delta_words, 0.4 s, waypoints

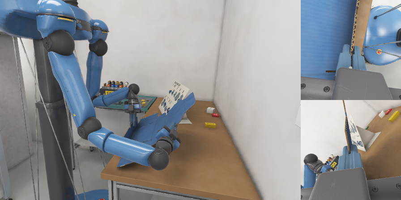R 116 325 777, 34 -18 93, 73 66 -14, 2. L -95 429 1041, 2 90 -44, -98 12 19, 7. Base. Camera 507, 1 25 97, 100 -3 0

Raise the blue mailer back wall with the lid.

R left 14 up 5 away 5 tipnear 2 ccw 1 tipright 7 close 2 L up 1 tipright 2 close 6 B500500500
